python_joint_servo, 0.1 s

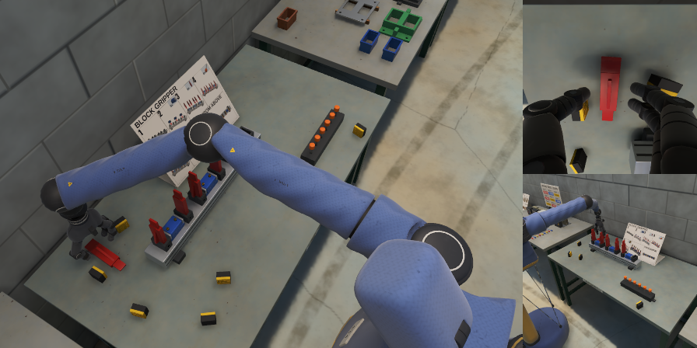R joints 96 6 -122 57 -65 21 -122, 976 -30 68, 0 1 -100, -7 -100 -1, 67, tips 0 -45 177, 15 44 178, -15 44 178. Torso joints 730. Base. Camera 198 259 1379, 28 -50 -82, -87 -49 0
arm.servo_j([1.673, 0.111, -2.129, 0.994, -1.140, 0.372, -2.136])
arm.gripper.move(0.067)
arm.move_thumb(0.000, -0.045, 0.177)
arm.move_index(0.015, 0.044, 0.178)
arm.move_middle(-0.015, 0.044, 0.178)
torso.move(0.730)
base.move(0.000, 0.000, 0.000)

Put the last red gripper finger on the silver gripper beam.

arm.servo_j([1.657, 0.107, -2.133, 0.984, -1.130, 0.366, -2.137])
arm.gripper.move(0.057)
arm.move_thumb(0.000, -0.040, 0.177)
arm.move_index(0.015, 0.039, 0.178)
arm.move_middle(-0.015, 0.039, 0.178)
